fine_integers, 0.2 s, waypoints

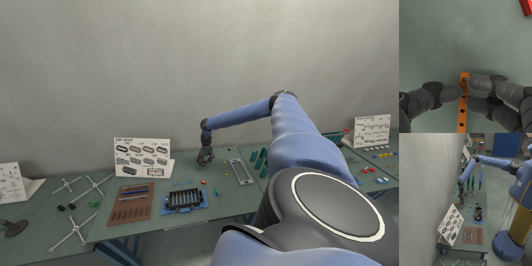R 636 -569 42, 0 0 -100, 22 98 0, 4, tips 0 -15 160, 15 11 160, -15 11 160. Base. Camera 122 -68 874, 61 -52 -60, -65 -76 0
63559,-56871,4168,-3436,-31179,0,419,0,-1540,15966,1517,1129,16009,-1517,1129,16017,0,0,0

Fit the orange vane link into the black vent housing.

60531,-51766,6447,541,-31080,188,0,0,381,14579,1517,-404,15103,-1517,-405,15109,-1,-2,-5
